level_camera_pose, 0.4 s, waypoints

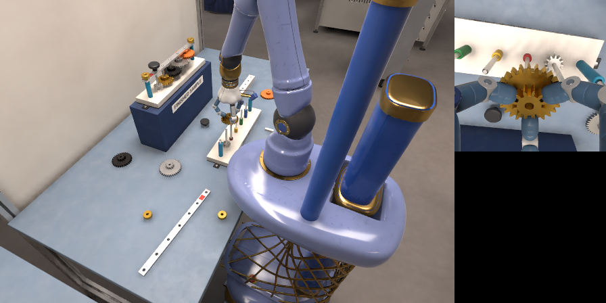R 6 679 851, -1 100 0, -72 -1 -69, 28, tips 0 -23 132, 19 10 132, -18 10 132. Base. Camera 822, 0 71 70, 100 0 0
R502670463499600500428499431028t500500500i500500500m500500500 B500500500

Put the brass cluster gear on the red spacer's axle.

R503671464500600500428500431013t500507496i489494493m510494493
